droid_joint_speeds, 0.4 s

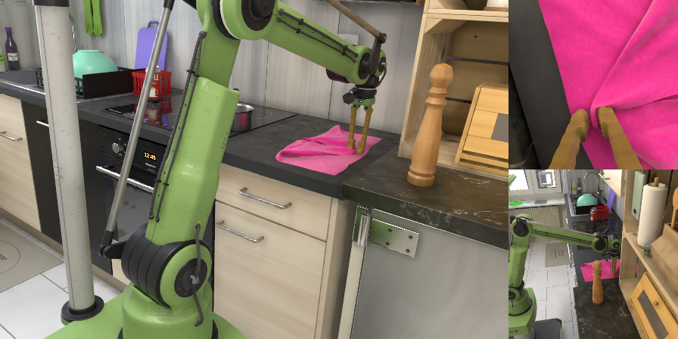R joints 6 20 106 0 89 -6, 754 -70 922, 0 0 -100, 0 100 0, 11. Torso joints 17. Camera -431 -527 1312, 76 54 -36, 59 -81 5

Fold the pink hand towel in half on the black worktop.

[0.00, 0.00, 0.00, 0.00, 0.00, 0.00, 0.73, 0.000]
